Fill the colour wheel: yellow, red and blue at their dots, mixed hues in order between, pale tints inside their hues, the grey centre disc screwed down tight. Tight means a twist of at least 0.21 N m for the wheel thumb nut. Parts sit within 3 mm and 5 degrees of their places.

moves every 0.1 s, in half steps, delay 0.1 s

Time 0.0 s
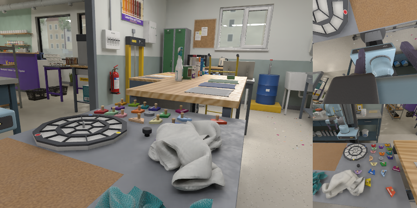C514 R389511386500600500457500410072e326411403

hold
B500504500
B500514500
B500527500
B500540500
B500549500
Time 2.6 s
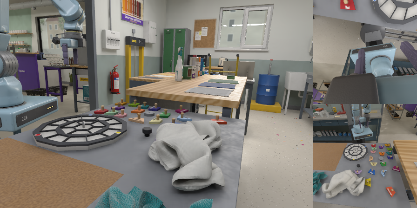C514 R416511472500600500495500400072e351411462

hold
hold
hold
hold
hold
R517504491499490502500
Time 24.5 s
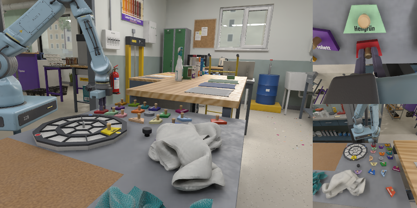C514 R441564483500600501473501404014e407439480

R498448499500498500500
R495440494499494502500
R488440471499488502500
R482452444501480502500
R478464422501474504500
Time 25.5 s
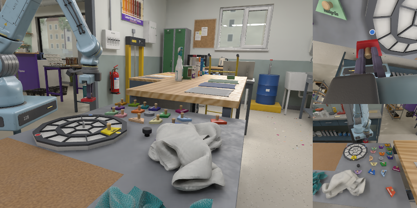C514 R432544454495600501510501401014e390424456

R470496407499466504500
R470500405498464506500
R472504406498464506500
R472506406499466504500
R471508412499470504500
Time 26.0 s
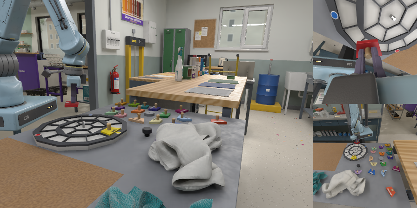C514 R424544428491600498543502410014e387424442

R471508416497472503500
R477508420498474501500
R481512425498478501500
R487520441499482502500
R491528460499486502500
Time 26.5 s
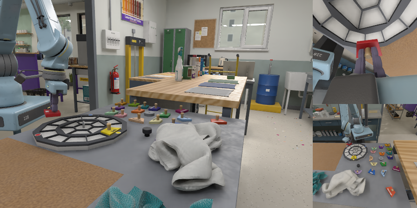C514 R418547406490599494563502423014e387427430

R496532480498492501500
R500532494498496499500
R502528501
R500522500
hold
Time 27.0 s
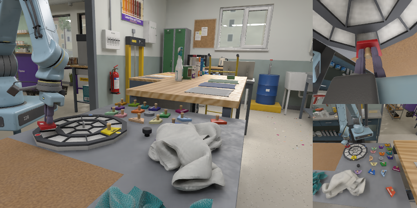C514 R417554402490599493568502426014e391431427

hold
R500500500
hold
hold
hold
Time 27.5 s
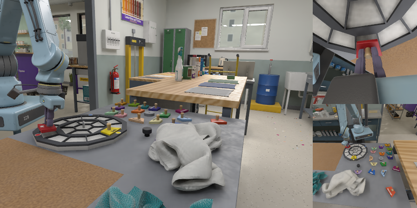C514 R417556402490599493568502426014e392432426

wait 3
R500504500
R499510502500502500500
R499510502
R499506502
hold
R500502500
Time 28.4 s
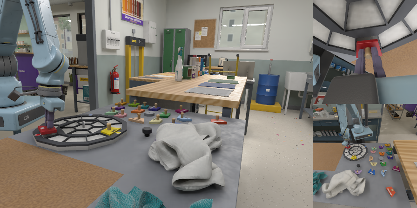C514 R417558403490599493567502426014e394433426

hold
hold
hold
R500504500
R500508500
R500510500
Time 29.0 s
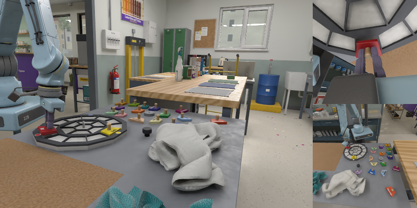C514 R417559403490599493567502426014e394434425

R500508500
R501504502
R503502503
R503502503502500499500
R504502501503500497500
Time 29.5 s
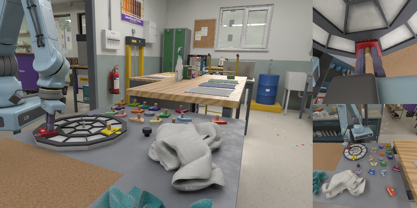C514 R417560403490599493567502426014e395435425

R502502501504500495500
R502504501506500494500
R498504499507500492500
R498506499507500492500
R498506499507500492500
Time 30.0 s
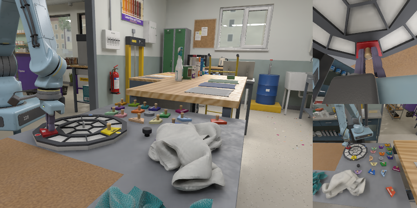C514 R417560403496600498567501426014e391434420

R500504500504500493500
R500504500
hold
hold
R500500500
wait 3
R500500500500500500515
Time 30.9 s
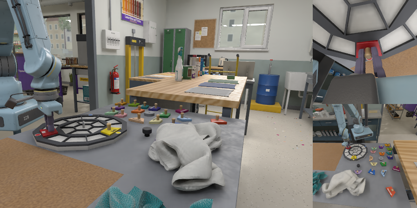C514 R417561403500600500567500426014e389434417

R500500500500500500511
hold
hold
hold
R498500501
R497502503502500501500
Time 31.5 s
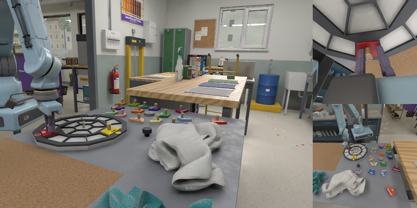C514 R417561403500600500567500426025e389434417

hold
R499500502
hold
hold
R501484498
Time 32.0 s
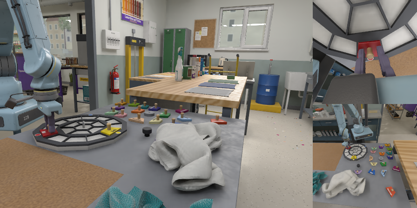C514 R417561404500600501567501426025e389434417

R504468499
R520460504500506500500
R540462512500512500500
R562468523501518498500
R579476530501524498500
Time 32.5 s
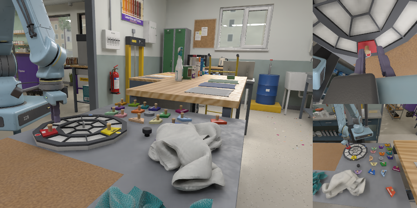C514 R425551406500600501561501421025e387430423

R593484533501526498500
R595492531502528499500
R596494534502530499500
R594494535501532498500
R594494535501532498500
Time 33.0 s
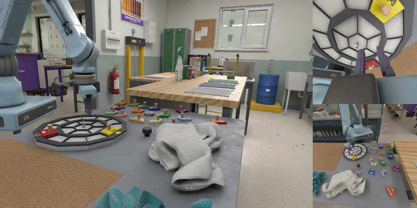C514 R448548414502600502539501408025e397434429

R594496533501532498500
R599498532499534498500
R599498532499534496500
R597500532501534496500
R594502533501532498504
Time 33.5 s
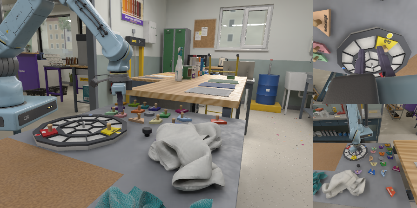C514 R478547424505600501505501400025e414445440

R596504536499532498500
R598506536499532498500
R593506533501530498497
R590506528499528498500
R584506526499526496500
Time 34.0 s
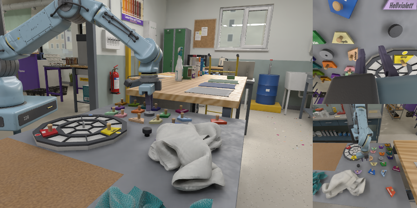C514 R501549433506600500478501402026e425459448

R576510525501522498500
R566512522501518498500
R559514520499514498500
R543520515499512498500
R531526509501510498504
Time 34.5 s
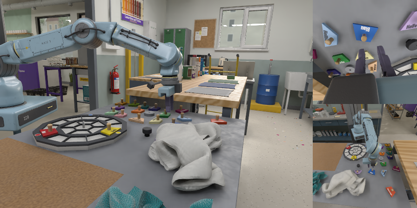C514 R520552439507600497461501408026e436481453

R516526503501506498500
R504522499
R498510499500502500497
hold
hold
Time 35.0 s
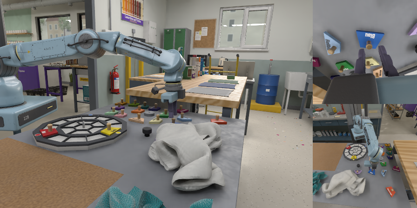C514 R522557440508600497457501410027e439490453

hold
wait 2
R503506497
R506512495498500499500
R503518497
R500520500
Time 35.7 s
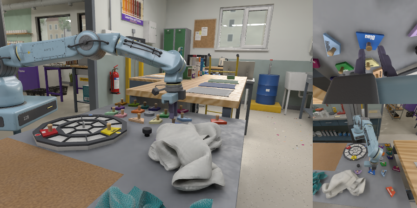C514 R523559439508600497457500410027e439493453

R498520499
R498520499
R500516500
R502510501
hold
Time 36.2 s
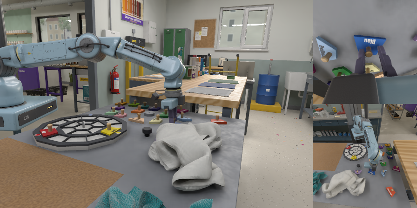C514 R523564439508600496457500410027e440495453

R500502500
R500500500500500500484
hold
hold
hold
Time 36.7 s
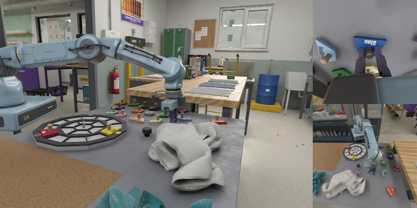C514 R523564439508600496457500410014e440495453

hold
R500500500500500500496
hold
hold
R500482500
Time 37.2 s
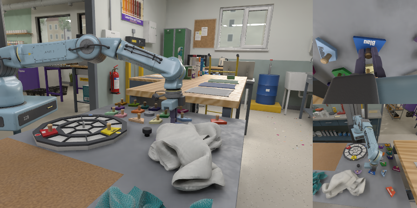C514 R523564439508600496457500410014e440495453

R499464502500498500500
R497446503500494500500
R492442500500488500500
R479448500498478499500
R464460502498468499500
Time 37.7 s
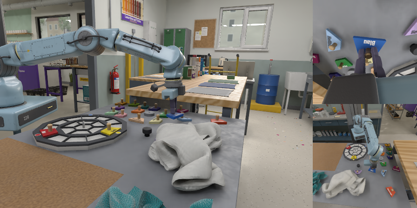C514 R521551439509600497466500406014e437483453

R455474505499464498500
R451480502499462498500
R451484502500462500500
R451488502500464500500
R452492500501464498500
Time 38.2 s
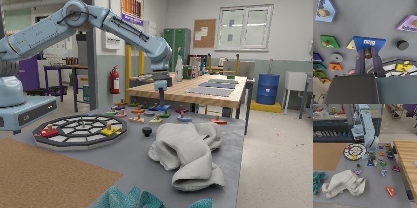C514 R508546440511599500500500400014e428462452

R451492502499462498500
R455494503498464499500
R455496505500464500500
R455498505501462498500
R454498500501464498500
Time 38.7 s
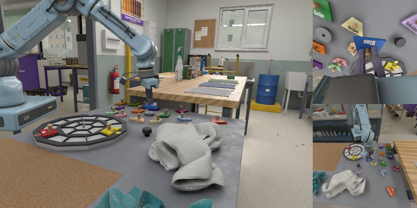C514 R496545441512599503532499405014e421452448

R453498502501464498500
R455498503501462498500
R457498504500462500500
R459500504500464500500
R457502504501464498500
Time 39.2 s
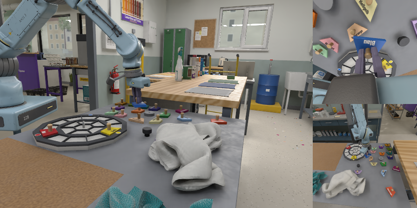C514 R483544442512599508566498425014e412443441

R455502503502464499500
R453502502502464499500
R453502502501462498500
R453502504501462498500
R453500502502464501500
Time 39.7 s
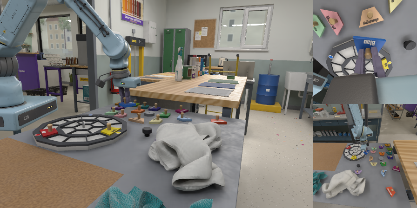C514 R470545443510599513588497453014e405439434

R456502501502464501500
R458502502502464499500
R458502502502464499500
R454502500502462501500
R451504502502462501500
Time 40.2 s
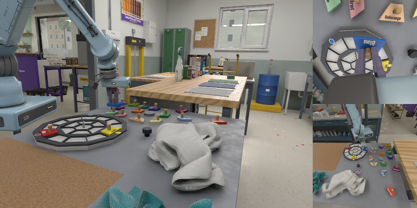C514 R457545443505598517599497486014e399436427

R451506502502464501500
R451506502502464501500
R451504502502464499500
R448504501502462499500
R448508501502464501500
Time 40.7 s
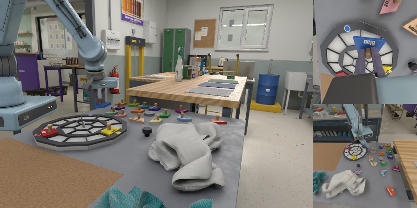C514 R445547444500598519598496518014e394435423

R449518503502464501500
R457528504502468501500
R472536502502478501500
R489536503500490500500
R498530501
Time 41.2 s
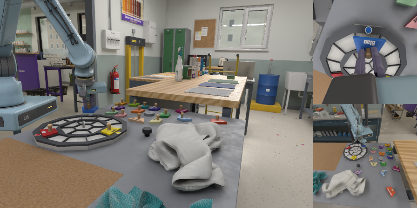C514 R434554444494598520590496544014e394437418

R498524499
hold
R500504500
hold
hold
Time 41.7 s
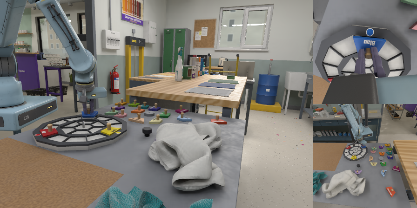C514 R434558444495598519590496544014e396439418

R499502502
R500502506502500501500
hold
R499500502
hold
hold
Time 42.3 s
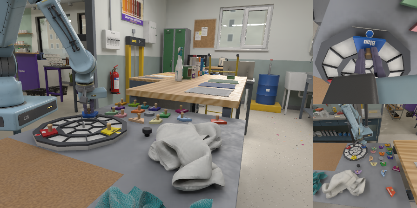C514 R434558445494598520590496544014e396439418

hold
R500502500
R500506500
R501506498
R501506498
hold
R501502498
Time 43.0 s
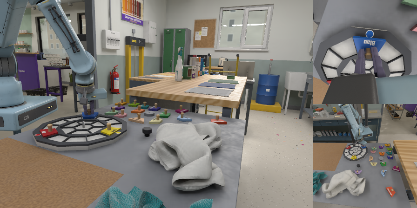C514 R434559445494598520590496544014e397440417

R499502496
R500502494498500501500
R501502496496500501500
R502502501492498500500
R499502502490498499500
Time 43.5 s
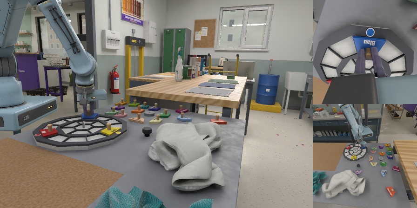C514 R434560444494598518590497544014e398440419

R499502502488500498500
R499502502490500497500
R499502502492500498500
R499502502494500498500
hold
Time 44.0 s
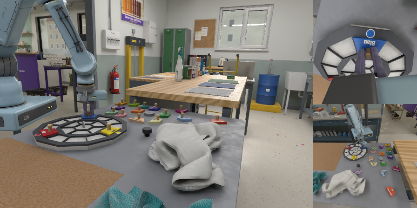C514 R434560444496599509589500545014e400437427

hold
R500502500500500500515
R500502500500500500511
hold
hold
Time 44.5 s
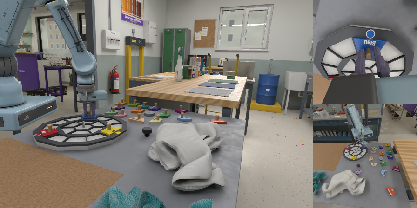C514 R434561444496600509589500545023e400437427

hold
R498498499
R497498497
hold
hold
hold
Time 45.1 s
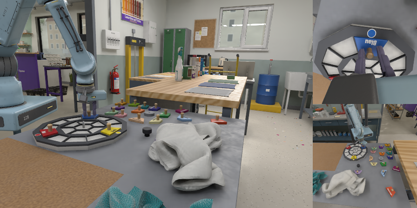C514 R434560444496600509589500545025e400437427

R499482502
R501466502
R506458514499506502500
R518460531498514501500
R530466553498518499500
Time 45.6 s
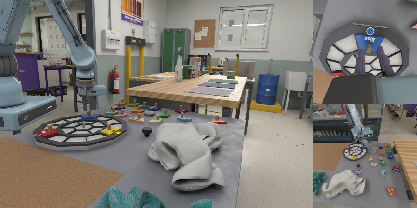C514 R435553446496600508591501542025e396433430

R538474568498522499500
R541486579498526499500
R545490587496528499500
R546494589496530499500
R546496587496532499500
